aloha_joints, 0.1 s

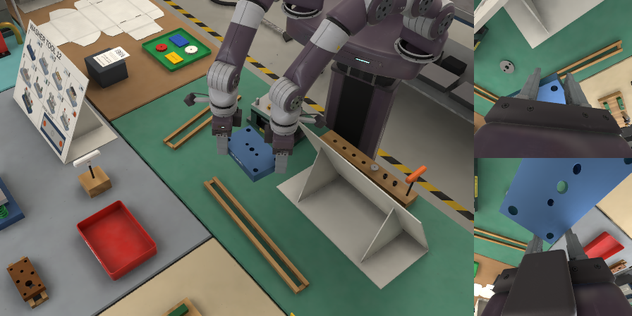R joints -8 50 24 52 -1 55 -111, 580 -117 1064, 0 -2 -100, 86 50 -1, 47. L joints -17 51 14 67 0 49 -42, 546 42 1063, -1 1 -100, 86 51 0, 47. Torso joints 880. Base. Camera 1283 421 1974, -55 -39 -74, -58 82 0
[-0.296, 0.882, 0.240, 1.173, -0.008, 0.855, -0.737, 0.50, -0.148, 0.866, 0.412, 0.915, -0.025, 0.954, -1.934, 0.50, 0.880, 0.000, 0.000, 0.000]

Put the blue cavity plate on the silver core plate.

[-0.307, 0.875, 0.241, 1.177, 0.004, 0.848, -0.760, 0.47, -0.155, 0.866, 0.406, 0.910, -0.005, 0.958, -1.916, 0.46, 0.880, -0.001, -0.001, 0.000]
